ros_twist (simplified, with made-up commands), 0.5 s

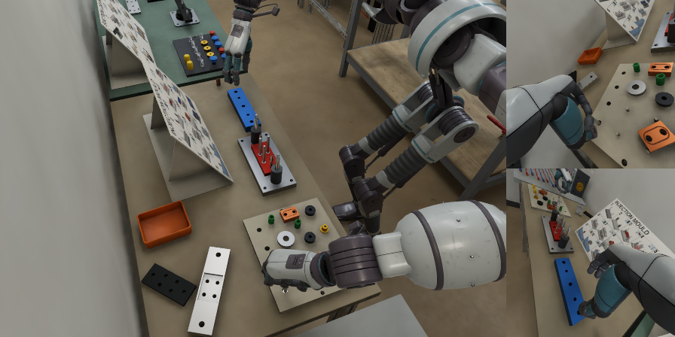R 612 -123 140, 1 -1 -100, 58 82 0, 71, tips 21 12 153, 34 103 155, 9 104 155. L 618 611 60, 0 0 -100, -89 46 0, 0, tips 24 -45 132, 28 -68 135, 9 -55 88. Base. Camera 756 941 885, -12 -64 -76, -98 18 0

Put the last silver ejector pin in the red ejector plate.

right_twist: {linear: {x: 0.000, y: 0.000, z: 0.000}, angular: {x: 0.00, y: 0.00, z: 0.00}}
right_gripper: {position: 0.071}
right_thumb: {thumb_x: 0.000, thumb_y: 0.000, thumb_z: 0.000}
right_index: {index_x: 0.000, index_y: 0.000, index_z: 0.000}
right_middle: {middle_x: 0.000, middle_y: 0.000, middle_z: 0.000}
left_twist: {linear: {x: -0.001, y: 0.000, z: 0.051}, angular: {x: 0.00, y: 0.00, z: 0.00}}
left_gripper: {position: 0.000}
left_thumb: {thumb_x: 0.000, thumb_y: 0.000, thumb_z: 0.000}
left_index: {index_x: 0.000, index_y: 0.000, index_z: 0.000}
left_middle: {middle_x: 0.000, middle_y: 0.000, middle_z: -0.009}
cmd_vel: {linear: {x: 0.000, y: 0.000}, angular: {z: 0.000}}
